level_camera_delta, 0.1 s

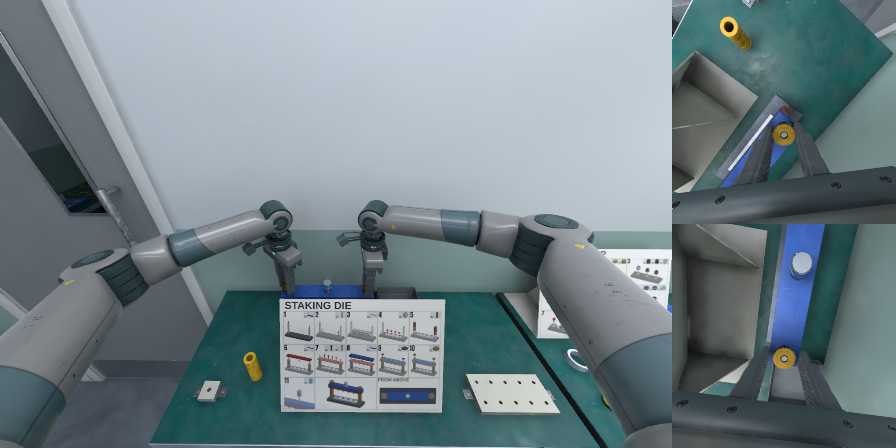R 100 570 507, 0 100 0, 0 0 100, 46. L -156 571 510, 0 100 0, -72 0 70, 33. Base. Camera 1549, 0 55 84, 100 0 0

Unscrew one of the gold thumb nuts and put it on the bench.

R500500500 L500499500500451500496 B500500500
